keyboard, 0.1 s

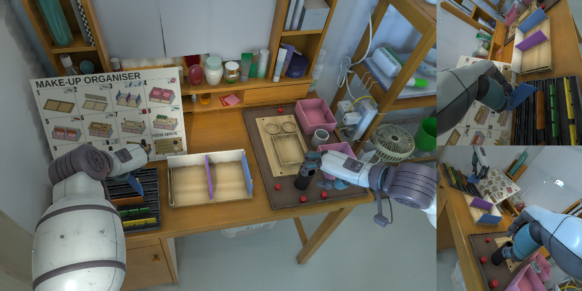R 300 730 455, -22 92 33, -75 -38 55, 30, tips 21 32 153, 30 83 155, 6 83 154. L -228 734 461, -28 92 27, -70 0 -72, 1, tips 21 -45 153, 30 -67 155, 5 -67 154. Base. Camera 1605, 3 79 61, 100 -4 0

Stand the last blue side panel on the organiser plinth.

L> d11 e4 x1
